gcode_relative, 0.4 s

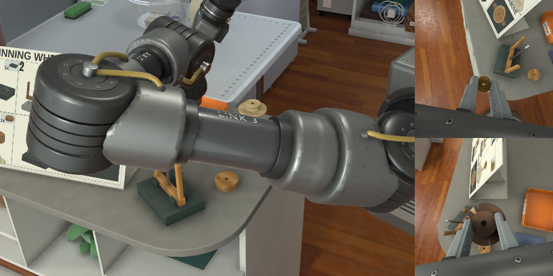R 662 54 309, 42 34 -84, 63 -78 0, 36. L 495 309 280, 52 -8 -85, -15 -99 0, 20. Camera -179 813 898, 59 -57 -58, -72 -70 -4

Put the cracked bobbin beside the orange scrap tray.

T1 G91 G1 X33.7 Y-55.0 Z-11.6 A0.1 B0.0 C-8.3 S0.0
T2 G91 G1 X0.0 Y0.0 Z0.0 A0.0 B0.0 C0.0 S0.2
